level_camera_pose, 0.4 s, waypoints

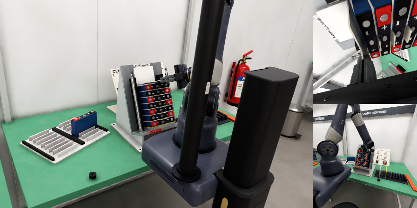R 63 378 1169, -88 36 30, 25 90 -36, 2. Base. Camera 704, 3 40 92, 100 -8 0
R516594542412536530525590464002 B500500500

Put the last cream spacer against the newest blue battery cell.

R513598546412536530525590464000
